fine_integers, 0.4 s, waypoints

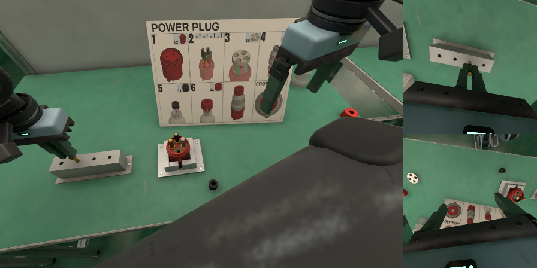R 313 -299 240, 0 0 -100, 0 100 0, 110. L 506 151 101, 0 0 -100, 34 94 0, 10. Camera 178 -35 452, 52 -28 -81, -48 -88 0
31258,-29893,24001,22,31402,-8,11000,50611,15117,10124,-5435,-30910,-20,1037

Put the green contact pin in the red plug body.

31259,-29896,24000,22,31402,-6,11000,50111,14384,15805,-5444,-30938,-9,36
